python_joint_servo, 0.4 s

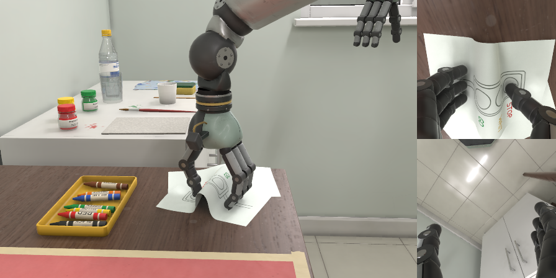R joints 133 -8 -122 69 -71 52 74, 557 51 1006, 0 0 -100, 0 100 0, 126, tips 0 -75 145, 23 74 147, 0 74 147, -23 74 147. L joints -60 127 21 63 -57 35 -58, 533 622 778, -1 0 -100, 92 39 -1, 53, tips 0 36 145, 23 -35 147, 0 -35 147, -23 -35 147. Torso joints 586. Camera 13 1084 1088, 73 -62 -29, -65 -76 -1
right.servo_j([2.314, -0.137, -2.127, 1.207, -1.240, 0.914, 1.284])
right.gripper.move(0.126)
right.move_thumb(0.000, -0.075, 0.145)
right.move_index(0.023, 0.074, 0.147)
right.move_middle(0.000, 0.074, 0.147)
right.move_ring(-0.023, 0.074, 0.147)
left.servo_j([-1.049, 2.224, 0.372, 1.093, -0.996, 0.614, -1.007])
left.gripper.move(0.053)
left.move_thumb(0.000, 0.036, 0.145)
left.move_index(0.023, -0.035, 0.147)
left.move_middle(0.000, -0.035, 0.147)
left.move_ring(-0.023, -0.035, 0.147)
torso.move(0.586)

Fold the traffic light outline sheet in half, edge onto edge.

right.servo_j([2.314, -0.140, -2.129, 1.204, -1.241, 0.917, 1.282])
left.servo_j([-1.067, 2.230, 0.369, 1.070, -0.994, 0.636, -1.009])
left.gripper.move(0.043)
left.move_thumb(0.000, 0.029, 0.145)
left.move_index(0.023, -0.028, 0.147)
left.move_middle(0.000, -0.029, 0.147)
left.move_ring(-0.023, -0.029, 0.147)
